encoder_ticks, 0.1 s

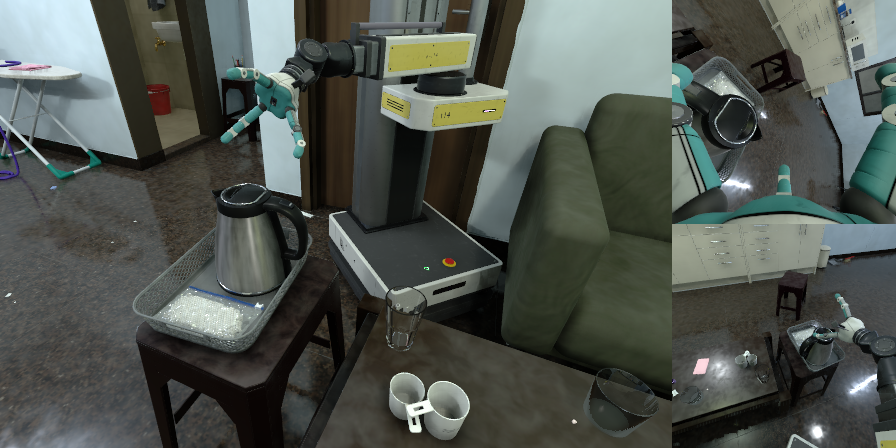R joints 77 16 17 52 -35 2, 314 -629 427, 63 -69 -36, -51 -72 47, 142, tips 0 -100 134, 87 50 135, -87 50 135. Torso joints 456. Camera 979 -726 625, -78 33 -53, 37 93 2
2921,16,17,2635,1645,2076,142,0,-100,134,87,50,135,-87,50,135,456

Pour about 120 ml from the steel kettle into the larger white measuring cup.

2921,16,17,2635,1645,2077,142,0,-100,134,87,51,134,-87,51,134,428
